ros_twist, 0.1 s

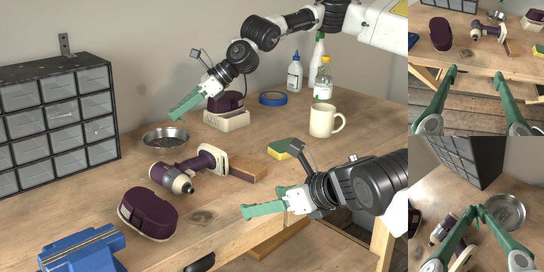R 883 -201 150, 76 15 -63, 12 -99 -9, 5. L 630 157 106, 59 -57 -57, -70 -71 0, 90. Camera 670 934 623, 10 -90 -43, -99 -11 -1

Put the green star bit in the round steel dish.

right_twist: {linear: {x: 0.079, y: -0.137, z: -0.093}, angular: {x: -0.14, y: -0.04, z: 0.15}}
right_gripper: {position: 0.000}
left_twist: {linear: {x: 0.000, y: -0.001, z: 0.000}, angular: {x: 0.00, y: 0.00, z: 0.00}}
left_gripper: {position: 0.090}
